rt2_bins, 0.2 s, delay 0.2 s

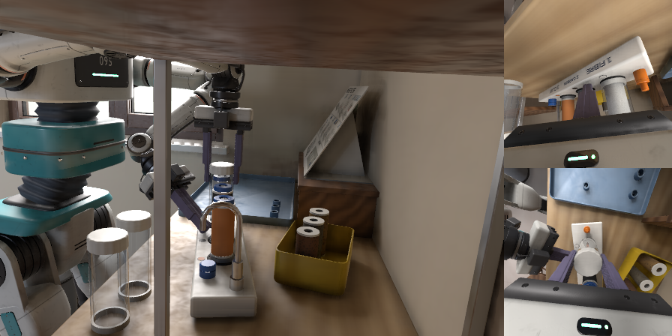R 437 25 163, 0 0 -100, 99 14 0, 58. L 416 -32 57, 76 -24 -61, 30 95 0, 0. Base. Camera 707 -806 381, -23 95 -21, 97 24 5

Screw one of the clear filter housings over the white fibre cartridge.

0 128 128 128 128 128 128 114 128 128 128 128 128 128 255 128 128 128
